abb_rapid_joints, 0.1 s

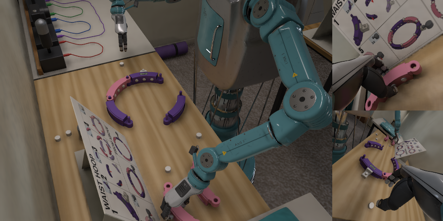R joints 19 44 -11 97 80 -86 -65, 411 -300 126, 0 -1 -100, 17 98 -1, 53, tips 15 13 125, 21 80 125, 4 81 126. L joints 35 78 -76 94 16 -27 85, 401 499 29, 0 0 -100, -96 -30 0, 37, tips 16 -20 124, 21 -72 125, 4 -72 125. Torso joints 354. Base. Camera 555 922 897, -20 -68 -70, -96 27 0
T_ROB_R: MoveAbsJ [19.4,44.2,-11.1,97.1,79.9,-85.8,-64.7], vmax, fine, tool0;
T_ROB_R: g_MoveTo 52.6;
T_ROB_R: Set_thumb [15.2,12.9,124.5];
T_ROB_R: Set_index [21.2,80.2,125.4];
T_ROB_R: Set_middle [4.4,80.7,125.7];
T_ROB_L: MoveAbsJ [35.3,78.3,-75.9,94.4,16.2,-27.4,85.2], vmax, fine, tool0;
T_ROB_L: g_MoveTo 37.2;
T_ROB_L: Set_thumb [15.5,-19.9,124.3];
T_ROB_L: Set_index [21.2,-72.2,125.2];
T_ROB_L: Set_middle [4.1,-72.0,125.2];
Set_torso [354.1];
Set_base [0.0,0.0,0.0];

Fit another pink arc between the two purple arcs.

T_ROB_R: g_MoveTo 52.4;
T_ROB_R: Set_index [21.1,80.4,125.4];
T_ROB_R: Set_middle [4.4,80.8,125.7];
T_ROB_L: g_MoveTo 34.2;
T_ROB_L: Set_thumb [15.5,-18.6,124.3];
T_ROB_L: Set_index [21.2,-69.0,125.2];
T_ROB_L: Set_middle [4.1,-66.9,125.2];
